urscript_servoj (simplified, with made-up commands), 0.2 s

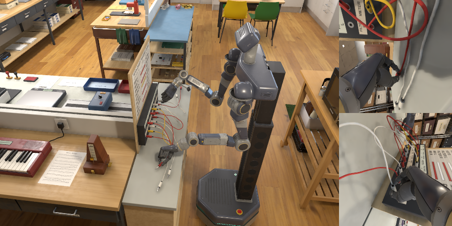R joints 25 20 -10 95 50 -82 -111, 551 -202 103, 71 -1 -71, 2 100 1, 9, tips 15 30 124, 15 64 126, 6 43 74, -10 40 66, -21 39 60. L joints 28 -8 -17 102 -15 -34 -39, 492 324 16, 35 63 -69, -92 36 -14, 0, tips 11 -37 124, 21 -57 126, 7 -44 64, -10 -40 57, -21 -40 52. Torso joints 663. Base. Camera 316 1390 1222, 9 -79 -61, -99 -11 -1
right: servoj([0.4353, 0.3567, -0.1685, 1.6536, 0.8758, -1.4345, -1.9419])
right: rq_move(231)
right: set_thumb([0.015, 0.030, 0.124])
right: set_index([0.015, 0.064, 0.126])
right: set_middle([0.006, 0.043, 0.074])
right: set_ring([-0.010, 0.040, 0.066])
right: set_little([-0.021, 0.039, 0.060])
left: servoj([0.4840, -0.1363, -0.2979, 1.7859, -0.2619, -0.5851, -0.6762])
left: rq_move(255)
left: set_thumb([0.011, -0.037, 0.124])
left: set_index([0.021, -0.057, 0.126])
left: set_middle([0.007, -0.044, 0.064])
left: set_ring([-0.010, -0.040, 0.057])
left: set_little([-0.021, -0.040, 0.052])
set_torso([0.663])
set_base([0.000, 0.000, 0.0000])

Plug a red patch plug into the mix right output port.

right: servoj([0.4346, 0.3613, -0.1686, 1.6503, 0.8759, -1.4351, -1.9402])
right: rq_move(248)
right: set_thumb([0.015, 0.034, 0.124])
right: set_index([0.016, 0.059, 0.126])
right: set_middle([0.006, 0.044, 0.074])
right: set_little([-0.021, 0.039, 0.059])
left: servoj([0.4825, -0.1365, -0.2992, 1.7760, -0.2575, -0.5950, -0.6783])
left: set_thumb([0.019, -0.055, 0.117])
left: set_index([0.019, -0.037, 0.117])
left: set_middle([0.007, -0.045, 0.063])
left: set_ring([-0.009, -0.041, 0.057])
left: set_little([-0.021, -0.041, 0.051])
